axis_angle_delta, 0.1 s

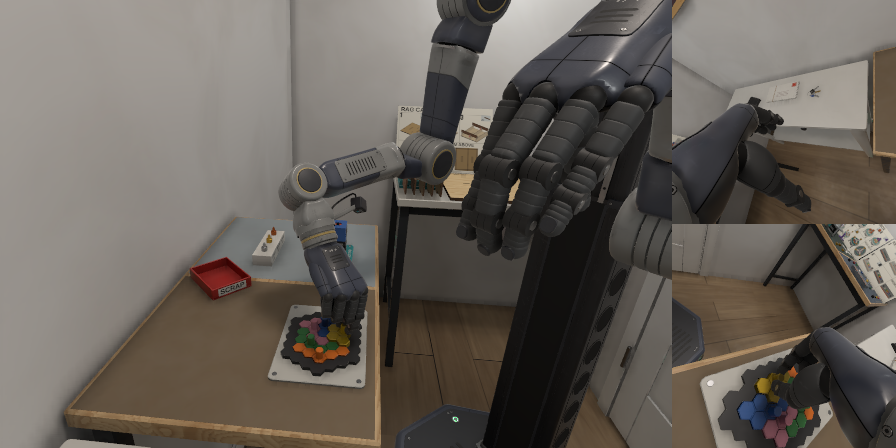R 415 -93 36, 2 1 -100, -5 100 1, 0, tips 16 36 124, 17 57 125, 6 45 62, -11 43 56, -22 42 51. L 462 203 348, 0 0 -100, -100 0 0, 96, tips 15 12 123, 21 -106 124, 4 -106 125, -13 -107 122, -28 -104 102. Base. Camera 718 345 443, -50 -77 -39, -85 53 3

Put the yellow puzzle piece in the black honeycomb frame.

right position: 0.0 -0.1 -0.2; thumb: 0.2 1.5 -0.5; index: 0.2 -1.5 -0.6; middle: 0.0 0.0 0.0; ring: 0.0 0.0 0.0; little: 0.1 -0.1 0.1
left position: 0.0 0.0 0.0; rotation: 0.06 -1.00 -0.02 0.1
base: 0.0 0.0 0.0
